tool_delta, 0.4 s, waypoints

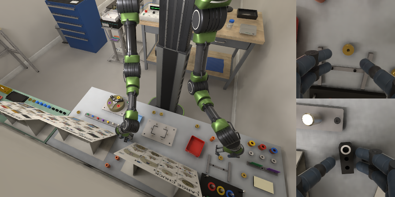R -195 938 340, 0 100 0, 98 0 -21, 30, tips 0 -24 145, 12 23 146, -12 23 146. L 406 877 211, 0 100 0, 94 0 -35, 42, tips 0 30 146, 12 -29 147, -12 -29 147. Base. Camera 1808, -4 81 58, 100 4 0

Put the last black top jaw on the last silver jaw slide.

R500501504500500500499t500500500i500500500m500500500 L500500500500500500501t500500500i500500500m500500500 B500500500
